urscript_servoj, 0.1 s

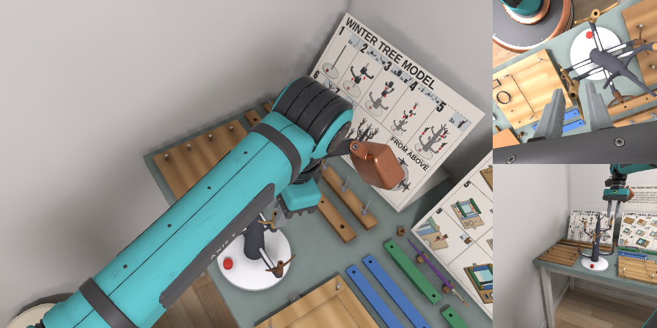R joints 44 -14 99 4 103 29, 369 -273 293, -5 14 -99, 95 31 0, 26. Base. Camera 16 -215 925, 58 -1 -81, -2 -100 0
servoj([0.7638, -0.2490, 1.7266, 0.0702, 1.7937, 0.5030])
rq_move(195)
set_base([0.000, 0.000, 0.0000])

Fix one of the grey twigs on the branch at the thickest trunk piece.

servoj([0.7631, -0.2309, 1.6730, 0.0671, 1.8320, 0.4796])
